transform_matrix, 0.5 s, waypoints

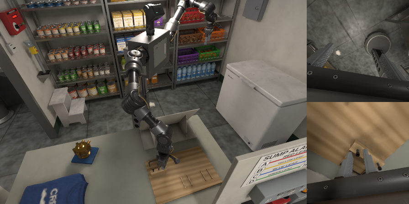R 456 -603 72, 0 0 -100, 9 -100 0, 24. L 372 518 482, 0 0 -100, 0 -100 0, 110. Base. Camera 682 -1090 1023, -39 67 -63, 88 48 -4
right matrix: 0.996 0.091 -0.003 0.456 0.091 -0.996 0.000 -0.603 -0.003 0.000 -1.000 0.072; gripper: 0.024
left matrix: 1.000 0.000 0.000 0.372 0.000 -1.000 0.000 0.518 0.000 0.000 -1.000 0.482; gripper: 0.110
base: 0.000 0.000 0.000

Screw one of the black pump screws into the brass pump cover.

right matrix: 0.995 0.096 -0.003 0.456 0.096 -0.995 0.000 -0.603 -0.003 0.000 -1.000 0.072; gripper: 0.000
left matrix: 1.000 0.000 -0.001 0.371 0.000 -1.000 0.000 0.518 -0.001 0.000 -1.000 0.482
base: 0.000 0.000 0.002
